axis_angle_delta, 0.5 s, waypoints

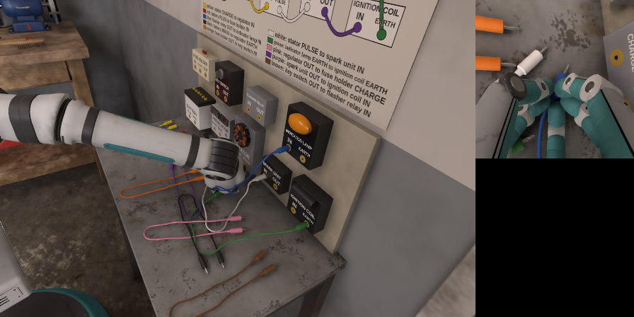R 662 -256 17, 51 43 -75, 44 -87 -20, 11, tips 0 -15 147, 13 -4 146, 9 11 147, -5 11 144, -11 -6 144. Base. Camera 217 -711 553, 59 55 -59, 71 -70 5

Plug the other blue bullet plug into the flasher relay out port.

position: -0.1 -0.1 0.1; rotation: 0.98 0.19 0.10 0.2; gripper: 0.0; thumb: 0.0 0.8 -0.5; index: -1.0 0.3 -0.6; middle: -0.8 -1.0 -0.7; ring: 0.3 -0.7 -0.4; little: 0.6 0.5 -0.4
base: 0.0 0.0 0.0
